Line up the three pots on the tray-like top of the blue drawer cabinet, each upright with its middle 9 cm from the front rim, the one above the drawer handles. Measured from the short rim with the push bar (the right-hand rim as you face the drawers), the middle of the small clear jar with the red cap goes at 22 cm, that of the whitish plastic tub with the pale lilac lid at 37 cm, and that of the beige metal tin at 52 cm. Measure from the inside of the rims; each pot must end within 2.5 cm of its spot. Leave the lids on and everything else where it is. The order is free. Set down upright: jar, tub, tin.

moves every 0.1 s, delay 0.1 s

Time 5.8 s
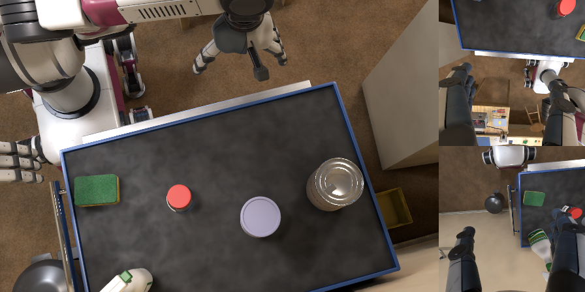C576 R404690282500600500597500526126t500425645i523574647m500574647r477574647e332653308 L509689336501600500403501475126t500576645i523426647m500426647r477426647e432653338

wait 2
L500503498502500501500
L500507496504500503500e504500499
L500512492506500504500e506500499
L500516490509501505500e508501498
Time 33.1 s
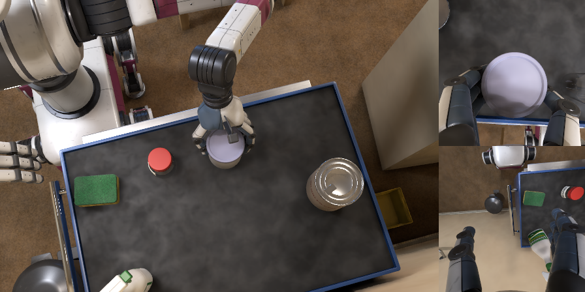C576 R404690282500600500597500526126t500425645i523574647m500574647r477574647e332651309 L504750312513591460403502474072t500547645i523463647m500458647r477464646e523731404

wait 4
L500500500t500491500i500505500m500505500r500505500
Lt500499500i500501500m500500501r500501500
Lt500502500i500498500m500498500r500498500
Lt500503500i500497500m500497500r500497500
Lt500503500i500496500m500496500r500496500
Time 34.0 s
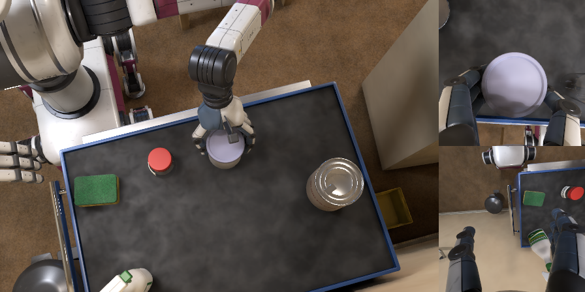C576 R404690282500600500597500526126t500425645i523574647m500574647r477574647e332651309 L504750312512591460403502474076t500550645i523461647m500456647r477463647e523731404

Lt500507500i500488500m500493500r500487500
Lt500513500i500481500m500485500r500479500
Lt500522500i500479500m500481500r500475500
Lt500521500i500479500m500478500r500478500
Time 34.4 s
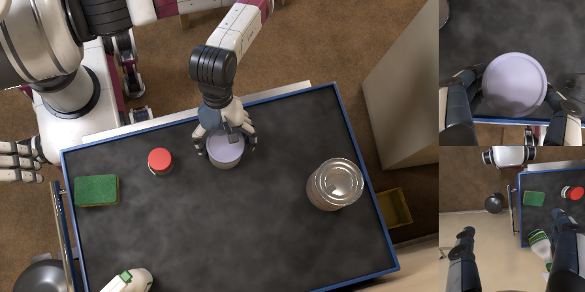C576 R404690282500600500597500526126t500425645i523574647m500574647r477574647e332651309 L504750312512591460403502474088t500555645i523451647m500449647r477452647e523731404

Li500486500r500486500
Lt500506500m500491499r500492500
Lt500503499i500494499r500494499
Lt500501500
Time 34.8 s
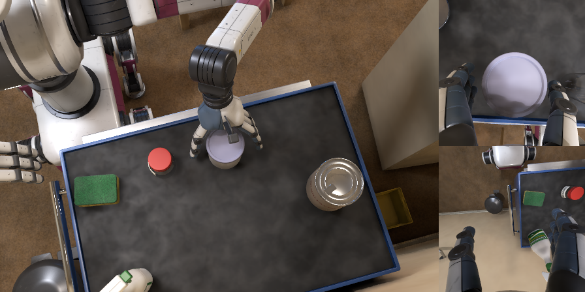C576 R404690282500600500597500526126t500425645i523574647m500574647r477574647e332651309 L504750312512591460403501474126t500575645i523430647m500427647r477430647e523731404

Lm500499500
Lr500499500
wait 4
L500500501
hold
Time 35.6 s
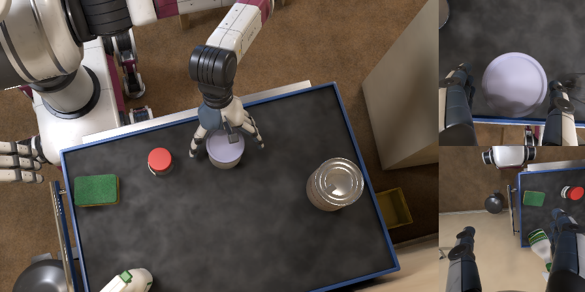C576 R404690282500600500597500526126t500425645i523574647m500574647r477574647e332651309 L504750312512591460403501474126t500576645i523426646m500426647r477426647e523731404

hold
hold
Re501506498 L499492501e502503494
L499483503
L500475504
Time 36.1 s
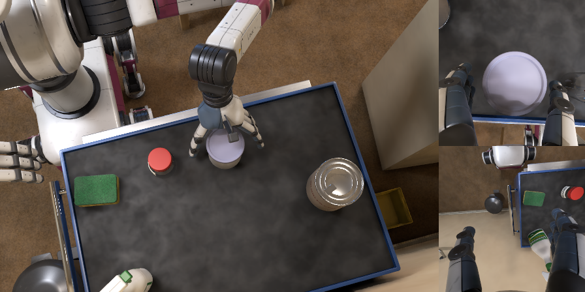C576 R404690282500600500597500526126t500425645i523574647m500574647r477574647e332652309 L504749313512591460403501474126t500576645i523426646m500426647r477426647e523731403

L501467505
L500466507500500501500
L500469504
L507474500500500500500
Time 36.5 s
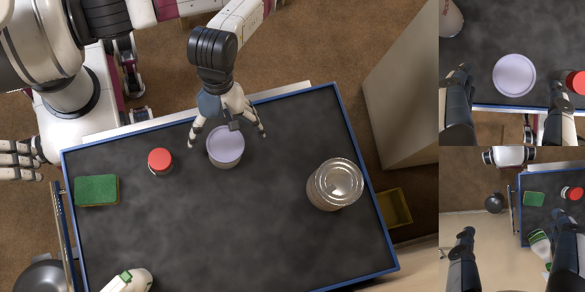C576 R404690283500600499597500526126t500425645i523574647m500574647r477574647e332652309 L504736315512590459403501474126t500576645i523426646m500426647r477426647e524728400

L516479499498500499500
L524487498497500499500
L530494495496500499500
L534498492496500499500
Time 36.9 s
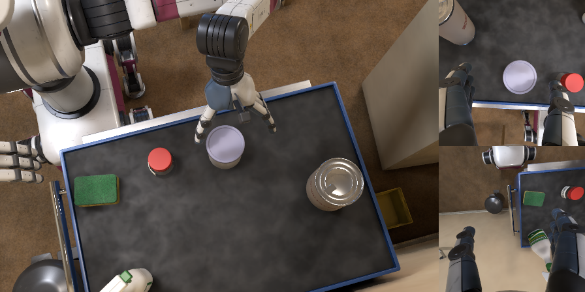C576 R404690282500600500597500526126t500425645i523574647m500574647r477574647e332652308 L508727315512590458403501474126t500576645i523426646m500426647r477426647e524725399

L536498493495499498500
L535497494495499498500e498503507
Re500500500 L534497495495500498500
L534497495495500498500e499502504
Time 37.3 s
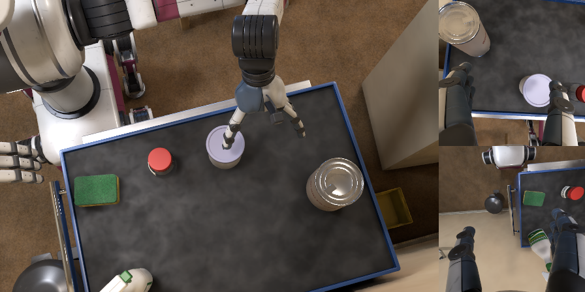C576 R404690282500600500597500526126t500425645i523574647m500574647r477574647e332652309 L524726312513587452403500474126t500576645i523426646m500426647r477426647e523727401

L534498494496499498500
L534496494495499498500
L534497495495500498500
L536497493495500499500
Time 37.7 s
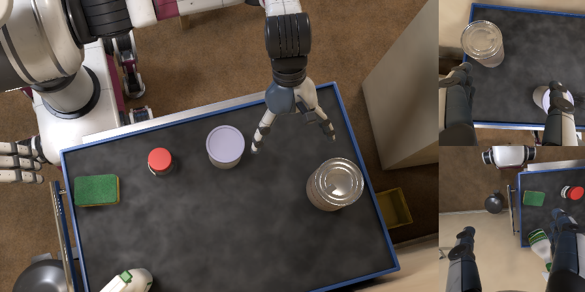C576 R404690282500600500597500526126t500425645i523574647m500574647r477574647e332652309 L539724310515583446403501474126t500576645i523426646m500426647r477426647e523728402

L536498492496499499500
L530499494497499498500
L524501495
L517503496499500499500
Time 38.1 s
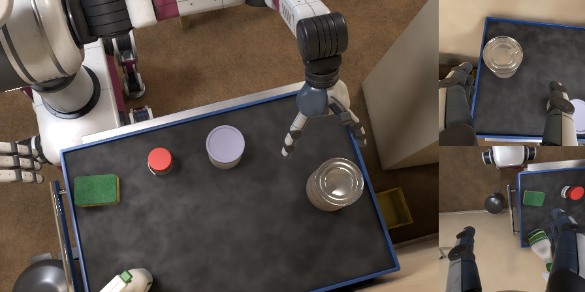C576 R404690282500600500597500526126t500425645i523574647m500574647r477574647e332652309 L553723307516580442403500474126t500576645i523426646m500426647r477426647e524726400

L512503498
L506502500
hold
hold
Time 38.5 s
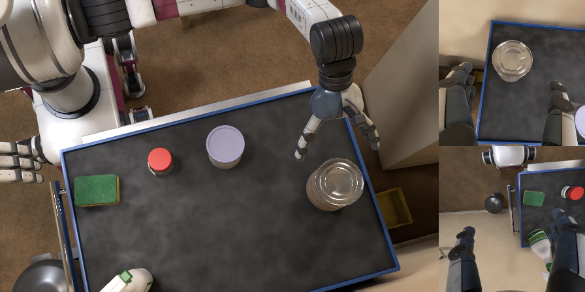C576 R404690282500600500597500526126t500425645i523574647m500574647r477574647e332652309 L559724306516579441403501474126t500576645i523426646m500426647r477426647e524726399

hold
L501503497
L502507494
L503512491
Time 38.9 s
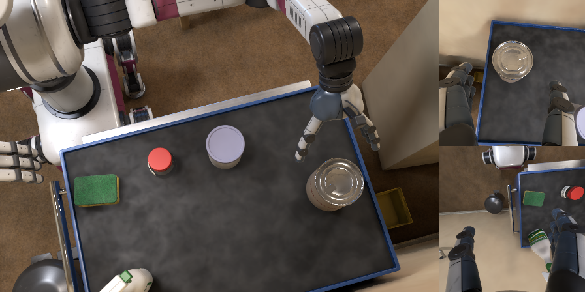C576 R404690282500600500597500526126t500425645i523574647m500574647r477574647e332652309 L559725306517579441403501474126t500576645i523426646m500426647r477426647e524726399

L503515488
L503517487
L503517487
L502517488
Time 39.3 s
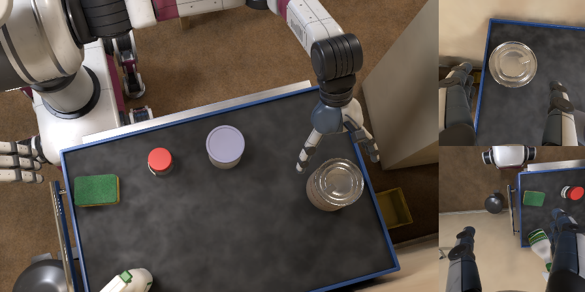C576 R404690282500600500597500526126t500425645i523574647m500574647r477574647e332652309 L560731301517579441403501474126t500576645i523426646m500426647r477426647e524725399

L502517488
L503517488
L504516488
L503514490
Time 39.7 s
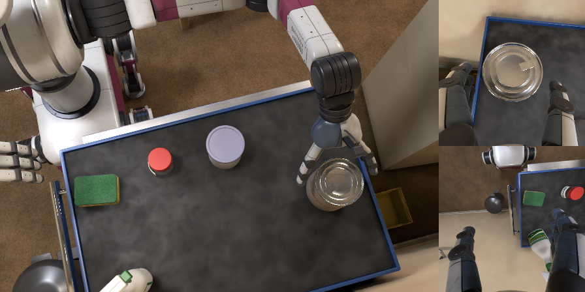C576 R404690282500600500597500526126t500425645i523574647m500574647r477574647e332652309 L561739295517579441403501474126t500576645i523426646m500426647r477426647e524725397

L502511493
L501508495
L501505496
L501503497
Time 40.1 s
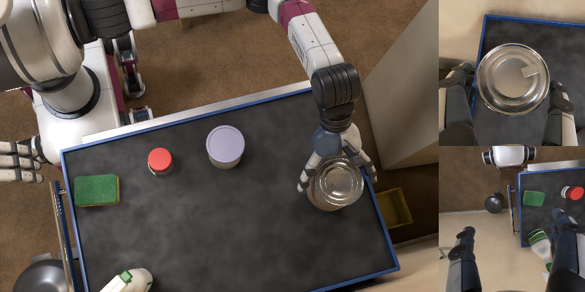C576 R404690282500600500597500526126t500425645i523574647m500574647r477574647e332652309 L562743292517579441403501474126t500576645i523426646m500426647r477426647e524724396

hold
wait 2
Lt500495500i500505500m500505500r500505500
hold
Li500505500r500505500
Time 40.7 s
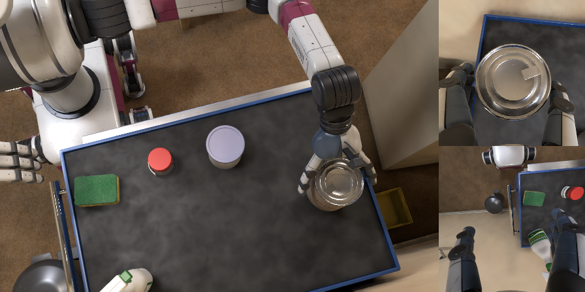C576 R404690282500600500597500526126t500425645i523574647m500574647r477574647e332652309 L563744291517579441403501474126t500573646i523429647m500429647r477429647e524724395

Lt500497500i500505500m500504500r500504500
Lt500497500i500505500m500504500r500505500
Lt500497500i500505500m500504500
Lt500497500i500505500m500504500r500504500
Lt500497500i500505500m500504500r500504500
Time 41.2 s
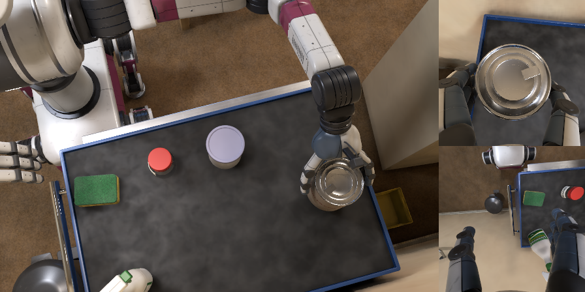C576 R404690282500600500597500526126t500425645i523574647m500574647r477574647e332652309 L563744292517579441403501474115t500568646i523438647m500436647r477436647e524724395

Lt500497500i500505500m500504500r500504500
Lt500497500i500505500m500504500r500504500
Lt500496500i500505500m500504500r500504500
Lt500496499i500505500m500504500r500504500
Lt500496499i500505500m500504500r500504500
Lt500496499i500505500m500504500r500504500
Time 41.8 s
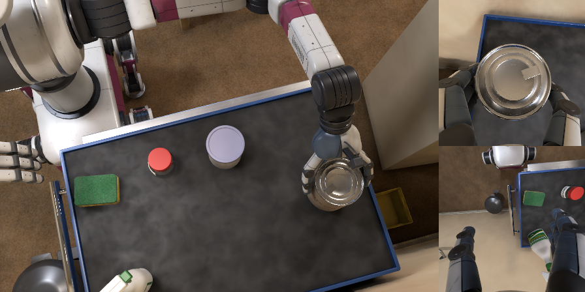C576 R404690282500600500597500526126t500425645i523574647m500574647r477574647e332652309 L563744292517579441403501474104t500563646i523445647m500442647r477442647e524724395

Lt500496500i500505500m500504500r500504500
Lt500496500i500499500m500504500r500504500
Lt500499500i500499500m500499500r500504500
Lt500501500r500504500
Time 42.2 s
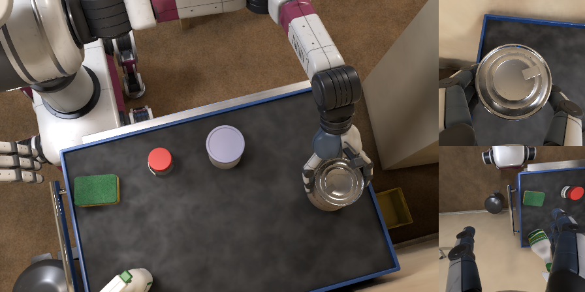C576 R404690282500600500597500526126t500425645i523574647m500574647r477574647e332652309 L563744292517579441403501474097t500559645i523446647m500445647r477448647e524724395

Lr500505500
Lt500494500i500502500m500502500r500502500
Lt500484501i500508501m500507501r500506501
Lt500474500i500513501m500512501r500511501
Lt500472499i500514500m500514500r500514500
Li500515500m500514500r500515499
Lt500473499
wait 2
L501494500
L501489500
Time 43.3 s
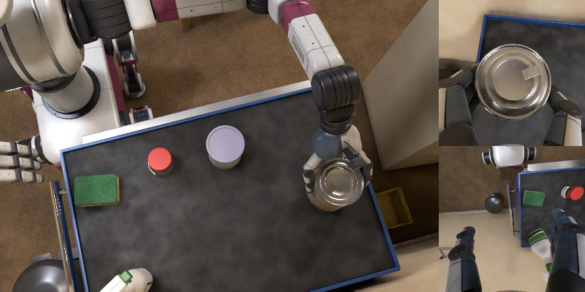C576 R404690282500600500597500526126t500425645i523574647m500574647r477574647e332652309 L563744291517579441403501474093t500556645i523448647m500446647r477450647e524724395

L499482500499499499500
L497479503
L494480508
L491487513
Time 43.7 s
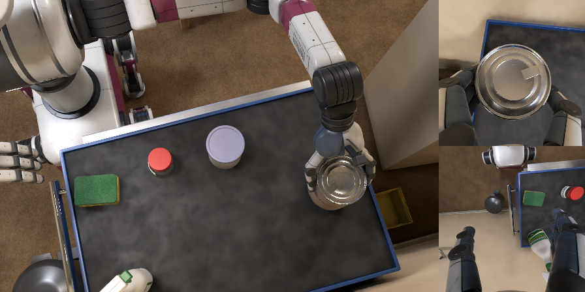C576 R404690282500600500597500526126t500425645i523574647m500574647r477574647e332652309 L563739292518579441404502473093t500557645i523448647m500446647r477450647e525723395

L487495517
L484498519
L484499520
L486499520
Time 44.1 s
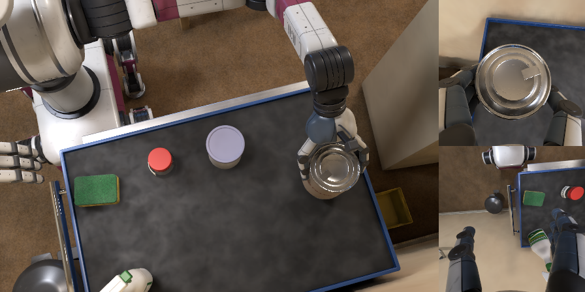C576 R404690282500600500597500526126t500425645i523574647m500574647r477574647e332652309 L558736298518579441404502473093t500557645i523448647m500446647r477450647e524727399

L487500521
L486501521e495512516
L485500521
L485499520
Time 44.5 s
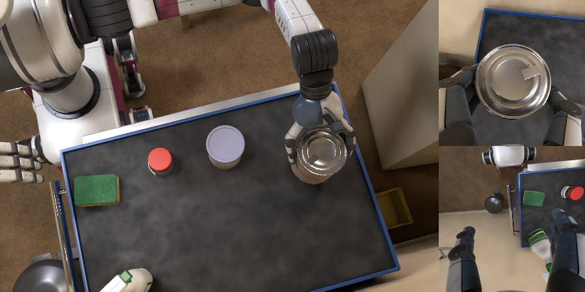C576 R404690282500600500597500526126t500425645i523574647m500574647r477574647e332652309 L553736306518579441404502473093t500557645i523448647m500446647r477450647e522734406

L486499519
L486499519e494508514
L486497520
L487497520
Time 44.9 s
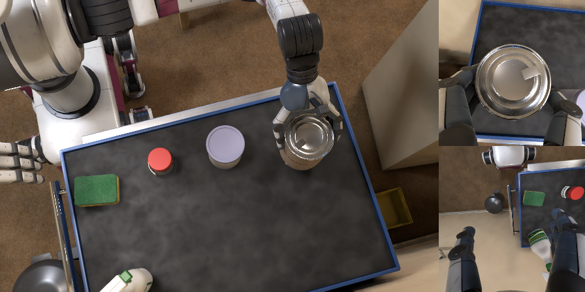C576 R404691282500600500597500526126t500425645i523574647m500574647r477574647e332651309 L546736315518579441404502473093t500557645i523448647m500446647r477450647e519738412

L488500518
L490504514
L494507509
L497510504
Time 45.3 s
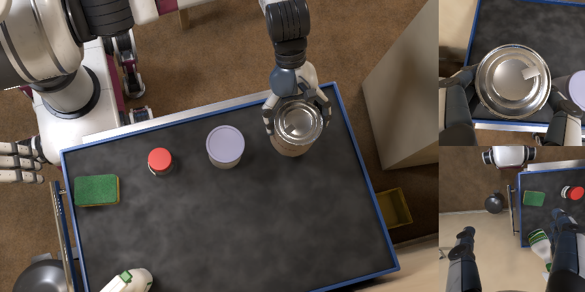C576 R404691282500600500597500526126t500425645i523574647m500574647r477574647e332651309 L541737322518579441404502473093t500557645i523448647m500446647r477450647e516743416

L499510501
L499507501
L499502501
hold
